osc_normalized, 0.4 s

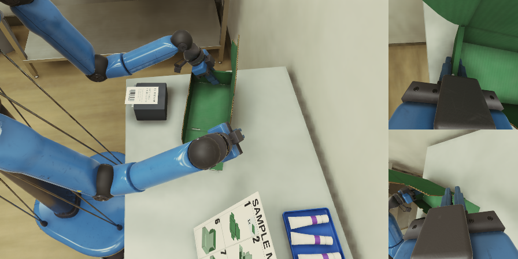R 653 -121 1045, 52 55 -65, 35 -84 -42, 10. L 638 215 904, 55 -11 -82, -21 -98 -2, 13. Base. Camera 482 -560 1827, 5 51 -86, 100 -9 0

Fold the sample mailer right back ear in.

[-0.001, 0.015, -0.248, 0.287, 0.218, -0.245, 0.85, 0.000, 0.000, 0.000, 0.000, 0.000, 0.000, 0.86, 0.000, 0.000, 0.000]
